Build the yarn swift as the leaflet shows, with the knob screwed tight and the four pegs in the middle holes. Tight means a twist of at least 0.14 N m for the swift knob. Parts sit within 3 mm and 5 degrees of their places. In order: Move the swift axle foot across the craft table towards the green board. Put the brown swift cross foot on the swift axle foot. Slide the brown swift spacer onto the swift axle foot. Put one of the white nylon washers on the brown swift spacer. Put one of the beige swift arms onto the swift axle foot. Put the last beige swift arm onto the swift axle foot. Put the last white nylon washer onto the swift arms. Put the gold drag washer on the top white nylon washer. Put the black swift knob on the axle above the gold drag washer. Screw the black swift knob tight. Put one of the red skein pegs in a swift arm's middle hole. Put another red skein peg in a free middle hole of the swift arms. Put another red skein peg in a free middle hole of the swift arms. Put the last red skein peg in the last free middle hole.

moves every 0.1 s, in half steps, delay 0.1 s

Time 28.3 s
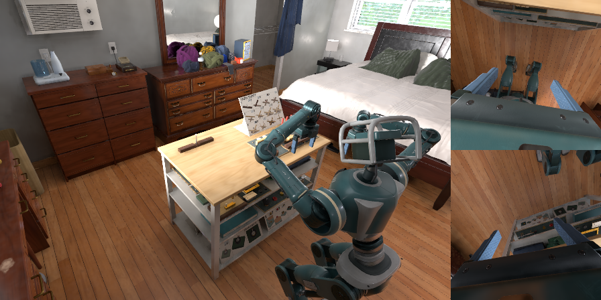C534 R688700550499600500413499450110e750655511 L598671506499600500587501550110e544649466

hold
R500496500 L500496500
R500484500e500486500 L500486500e500486500
R500470500e500470500 L500470500e500470500
R500458500e500458500 L500456500e500458500
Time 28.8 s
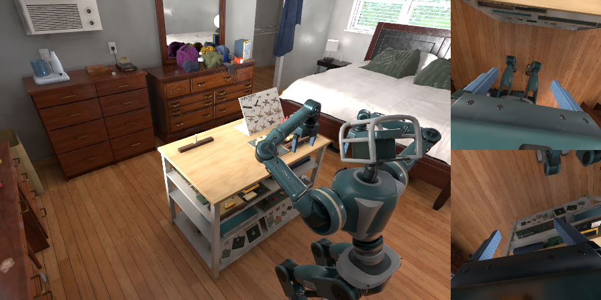C534 R688697550499600500413499450110e750652511 L598667506499600499587501550110e544646466

R500448500e498452498 L500448500e502452500
R500448500e498452498 L500448500e502452500
R500454500e500454500 L500454500e500456500
R500456500e500456500 L500456500e500456500
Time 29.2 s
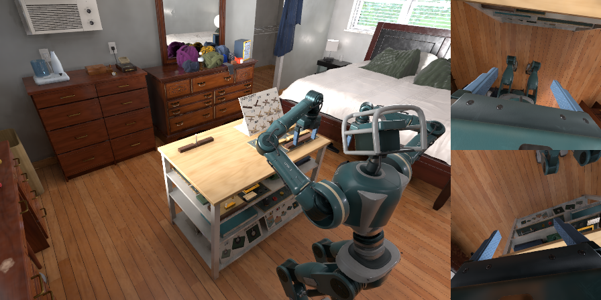C534 R688686550499600500413499450110e750641510 L598657506499600499587501550110e544636466

R500458500e500458500 L500458500e500458500
R500460500e500460500 L500460500e500460500
R500460500e500460500 L500460500e500460500
R500460500e500460500 L500460500e500458500
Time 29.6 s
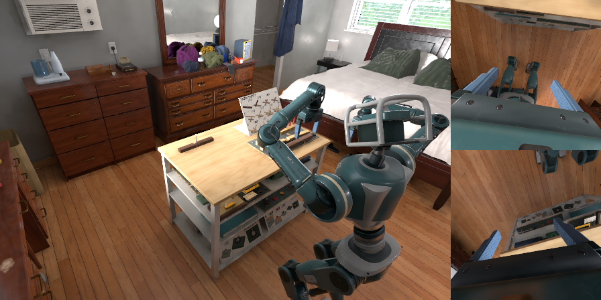C534 R688678550499600500413499450110e750633510 L598648506499600499587501550110e544628466

R500460500e500458500 L500460500e500458500
R500464500e500460500 L500462500e498460500
R500472500e502466502 L500472500e496466500
R500486500e502482502 L500486500e496480500
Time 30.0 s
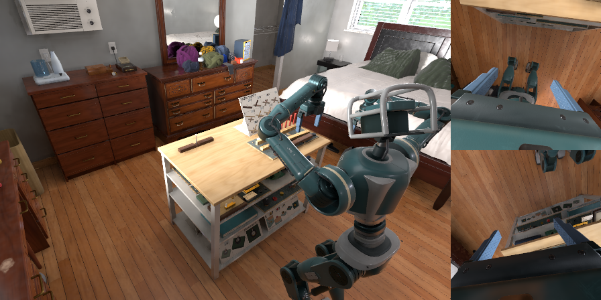C534 R688670550499600500413499450110e750624510 L598640506499600500587501550110e544619466

hold
R500500500
hold
hold
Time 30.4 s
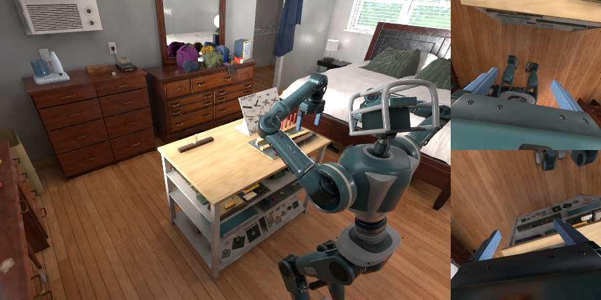C534 R688670550499600500413499450110e750624511 L598640506499600500586501550110e544619466

hold
hold
R498500504502500502500
R495500512506500506500
R493500519513500509500
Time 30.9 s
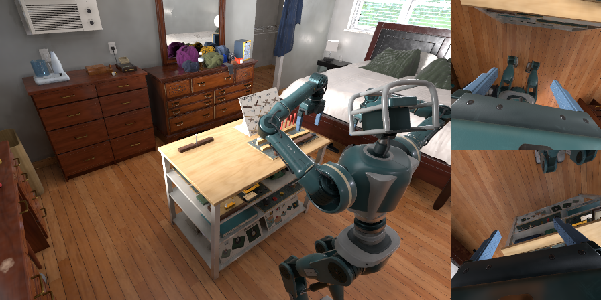C534 R687670551498600502413499450110e750625511 L598640506499600500587501550110e544618466

R490498525517500511500e510514495
R486496529519500515500e510516495
R480494535523500516500e510522497
R477490542527500520500e512534499
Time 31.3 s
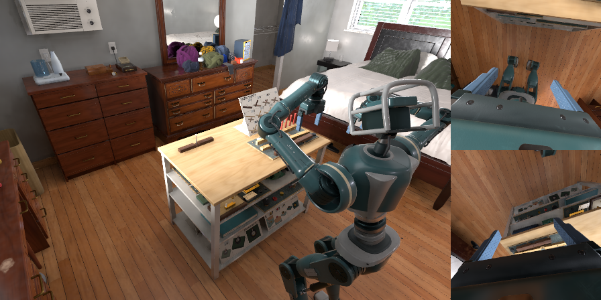C534 R684669558488598515414497450110e753629510 L598640506499600500587501550110e544618466

R471484548532498524500e512536499
R465476551536496526500e512542501
R458466553540494527500e509548507
R451456551542494531500e505550510
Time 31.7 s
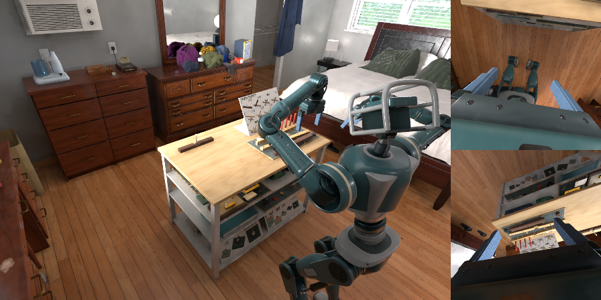C534 R677664568470587539416495446110e755637510 L598640506499600500587501550110e544618466

R443442550547490535500e503548510
R435426545551486537500e499552516
R422412537557482536500e490558523
R410406526566472534500e482558529
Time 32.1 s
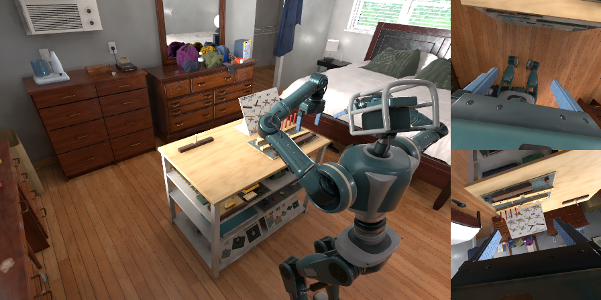C534 R664650577446558561423495437110e754648514 L598640506499600500587501550110e544618466

R400420509574462523500e480552533
R397436489579456511500e476544534
R400450475586456500500e478534528
R411450464594458496500e478528524
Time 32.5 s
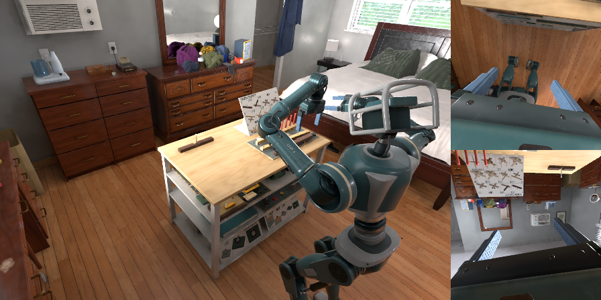C534 R643636577423515562444530423110e749658521 L598640506499600499586501550110e544619466

R427432455604464497500e477522522
R442410448616470498500e476516524
R454396437626478499500e472510528
R463396422635484503500
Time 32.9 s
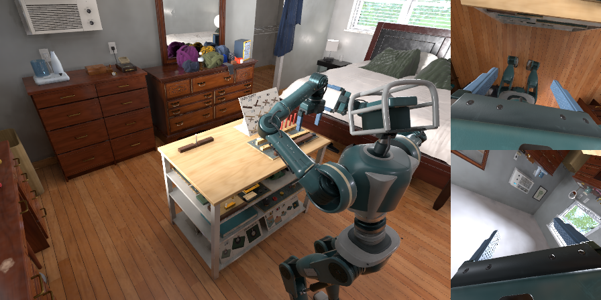C534 R630618566411474538460583461110e744662526 L598640506499600500587501550110e544618466

R467414404637486505500
R468440390639488504500 L500500500
R470470380639488504500e466486530
R472500378637486505500e468480528
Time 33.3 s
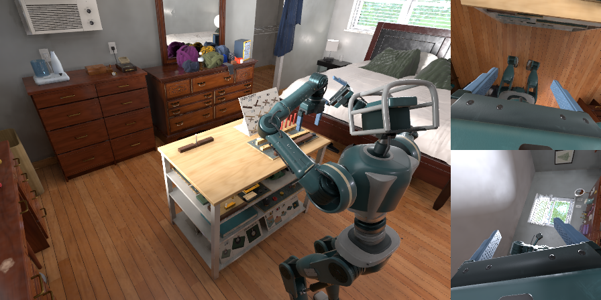C534 R623604544411456490457578546110e737661533 L598640506499600500587501550110e544618466

R474528382637484507500e466474528
R479556395635480507500e462472529
R484580413631476505500e468466524
R491596432624472501500e467462520 Le500500500
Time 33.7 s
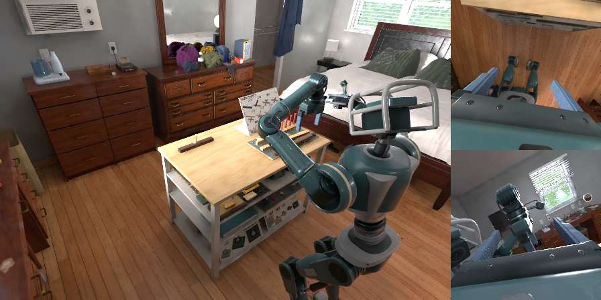C534 R618614521417485447445505584110e730655538 L598640506499600499587501550110e544618466

R501606456618468498500e467460518
R509610481612466494500e471458514
R518606505606462491500e477452510
R528600524597460485500e474454508
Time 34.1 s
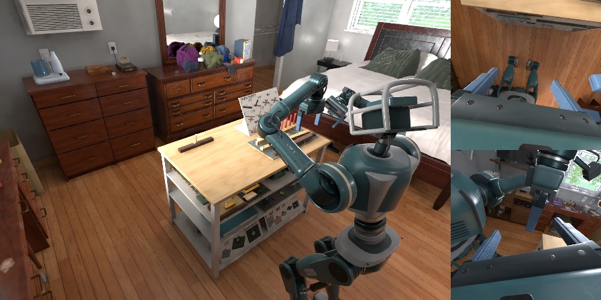C534 R620637516433539437427449546110e724646541 L598640506499600499586501550110e543619466

R535588540589462482500e474458506
R542574551581462478500e480456501
R546558561572464475500e482456499
R549542565562468472500e486458497
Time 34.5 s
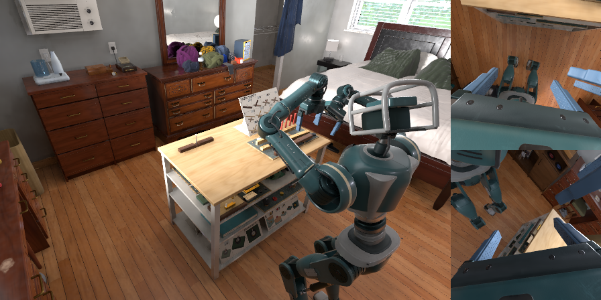C534 R628653526457580458414449491110e720637542 L598640506499600500587501550110e544618466

R549528565554472470500e486462497
R548516561546474471500e486468497
R546506555538478471500e488470495
R541500547532482474500e492474495
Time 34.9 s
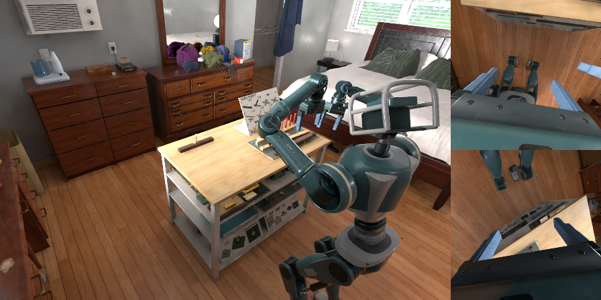C534 R638657539482597483411476461110e717630541 L598640506499600499586501550110e544619466

R537494540527486478500e494476494
R530494532521490481500e496480494
R524494524515494485500
R515494515509496489500
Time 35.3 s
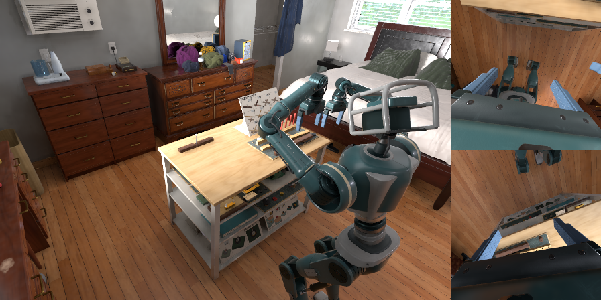C534 R645656546497600498413496451110e716626540 L598640506499600499586501550110e544619466

R509496507506496494500
hold
R500500500500500500500
R500500500
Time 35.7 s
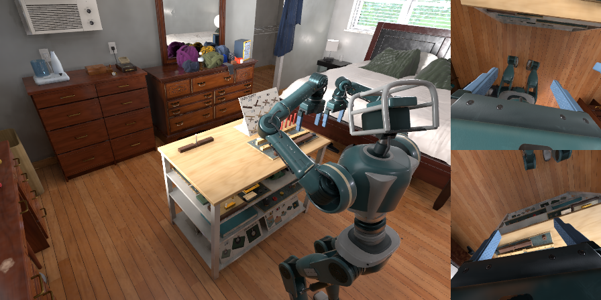C534 R646655547500600500414500450110e716625540 L598640506499600500587501550110e544619466

hold
B500500501
B502503505
B506507512
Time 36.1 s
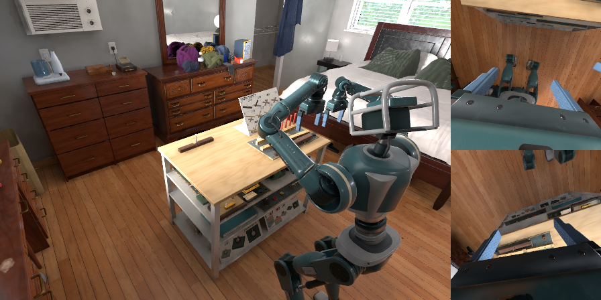C534 R645655547499600500414499449110e715625540 L598640506499600500586501551110e543619466

B510512519
B514516527
B517520534
B520524541
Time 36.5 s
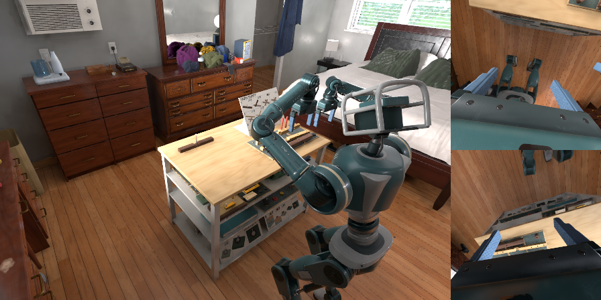C534 R628655548499600500418499443110e699625546 L584640504499600499582501557110e533619459

B523527547
B525531552
B527534557
B529536561
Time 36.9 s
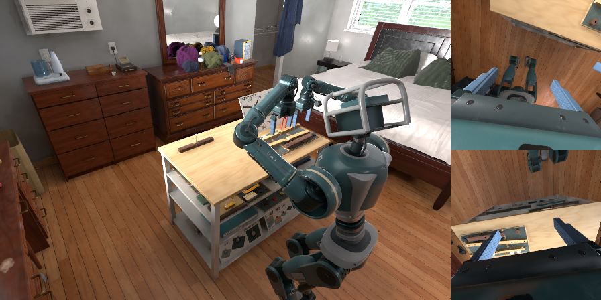C534 R595655547499600499427499431110e665625555 L558640496499600499573501569110e514619444

B531538564
B532540567
B532541569
B532541569
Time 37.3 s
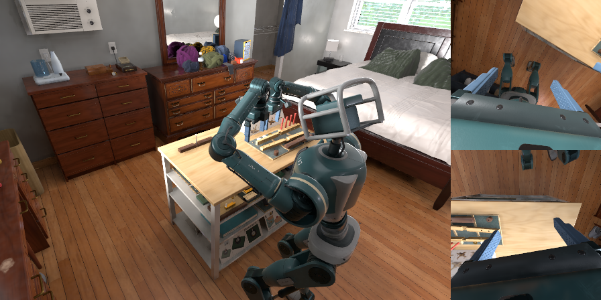C534 R552655537500600499442499419110e619625559 L526640480500600499558501581110e493619420

B533541569
B533541568
B532540566
B530538563
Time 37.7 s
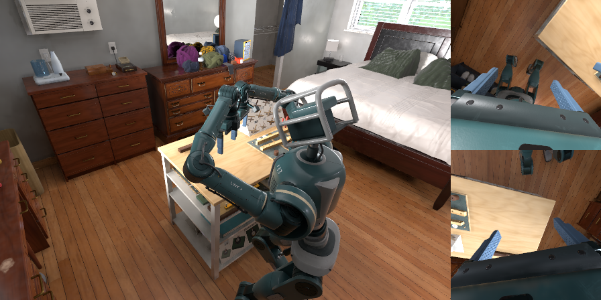C534 R511655518500600499459499409110e573625553 L496640457500600499541501591110e476619392

B528535560
B526533556
B524530550
B522526544
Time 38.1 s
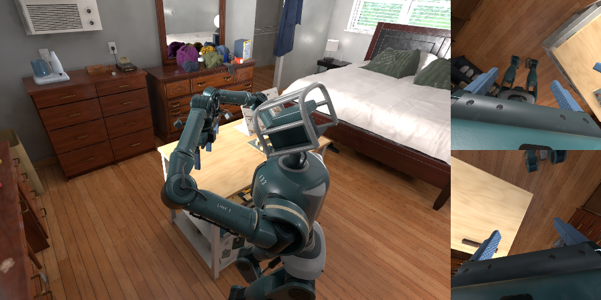C534 R481655497500600499475499403110e536625541 L477640434500600499525501597110e467619367

B519522539
B515518532
B512515525
B509510517
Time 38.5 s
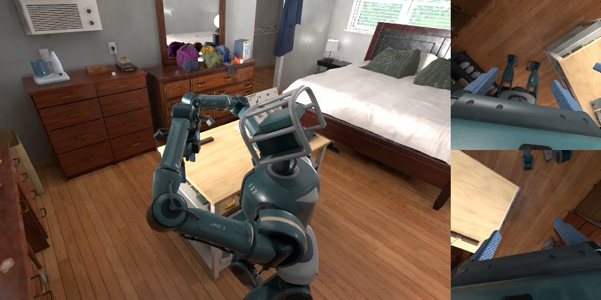C534 R465655482500600499485499401110e515625532 L467640419500600499515501599110e464619351

B505505510
B503502502
B507503494
B516507486
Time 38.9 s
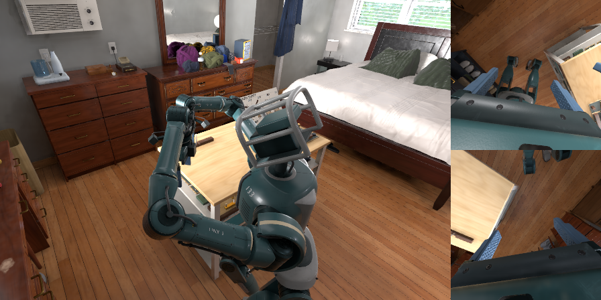C534 R462655480500600499486499401110e511625530 L465640417500600499514501599110e462619349

B525511478
B534515471
B542517464
B549520459
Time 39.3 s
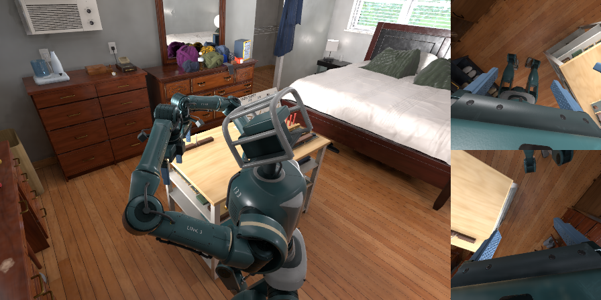C534 R454655483500600499478499403110e507625529 L452640420500600499522501597110e444619353

B555522454
B559524449
B563524446
B565525444
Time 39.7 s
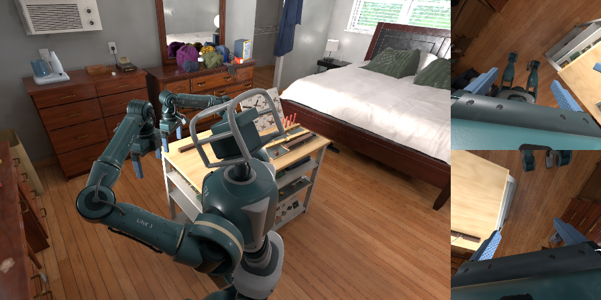C534 R440655491500600499464499407110e500625529 L428640429500600499536501593110e411619364

B566525443
B566526443
B565525445
B562524447
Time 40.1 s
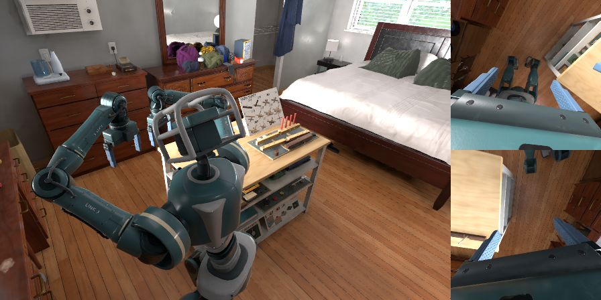C534 R426655503500600499449499414110e491625530 L404640444500600499551501586110e376619382

B558523451
B552521455
B546518460
B538516466
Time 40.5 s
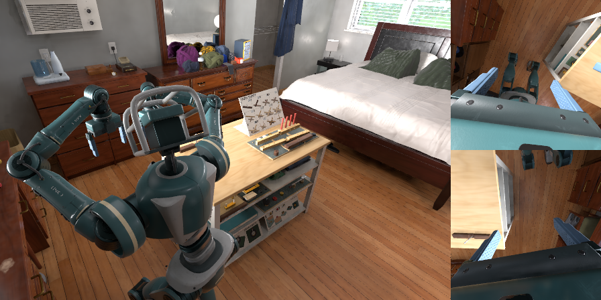C534 R416655514500600499438499422110e484625532 L386640458500600499562501578110e351619401

B531513473
B522509481
B513505489
hold
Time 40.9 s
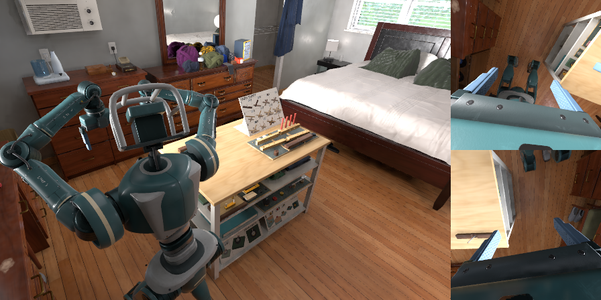C534 R412655520500600499433499426110e481625534 L379640466500600499567501574110e340619411

hold
hold
hold
hold
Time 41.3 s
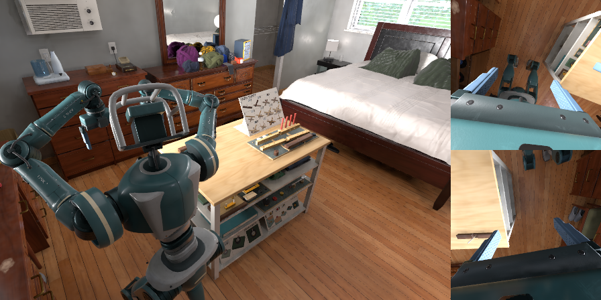C534 R412655519500600499433499426110e481625534 L379640466500600499567501574110e340619411

B502500498
B509500490
B521500476
B536499461
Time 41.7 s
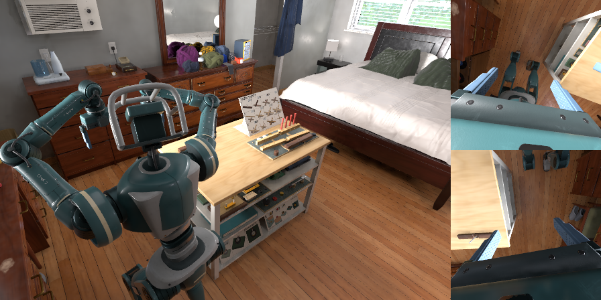C534 R413655522499600500431499428110e482625535 L379640470499600500569501572110e337619417

B548498448
B557497439
B562496432
B564496430
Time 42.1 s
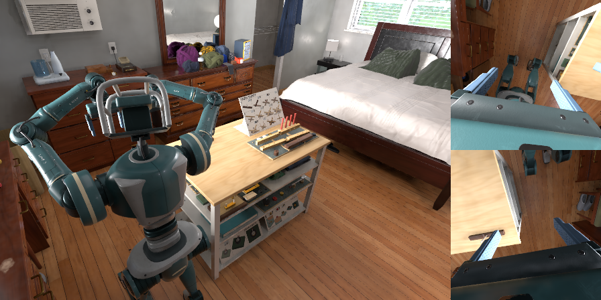C534 R417655544499600500419499441110e488625544 L374640498499600500581501559110e324619452

B563496431
B558496435
B551497443
B541498454
